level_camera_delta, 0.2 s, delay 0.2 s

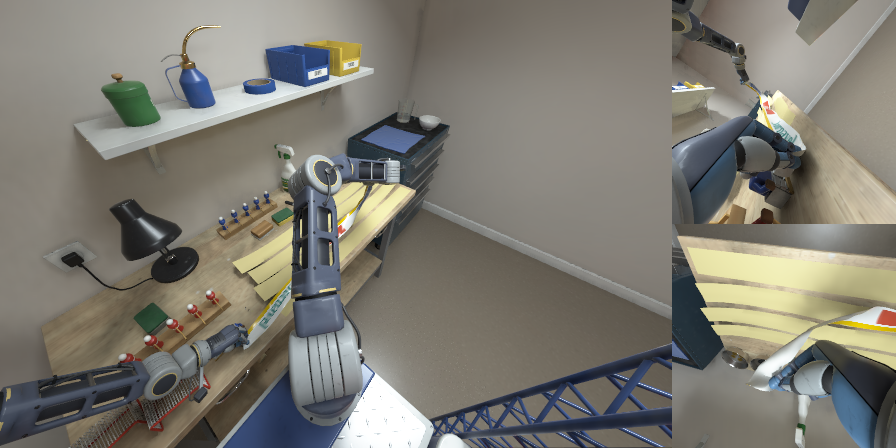R 136 509 831, -15 -2 99, -21 98 -2, 0, tips 6 41 103, 16 33 101, 5 39 53, -8 36 47. L -281 741 233, 25 93 27, -63 37 -68, 0, tips 13 -34 106, 22 -40 105, 5 -42 107, -8 -36 47. Head -50 45. Camera 1646, 0 71 71, 100 0 0

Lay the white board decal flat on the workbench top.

R476514525501503500500t507508497i500497499m500499501r500500500 L501500499500487500500t501483494i496507497m500509495r500501501
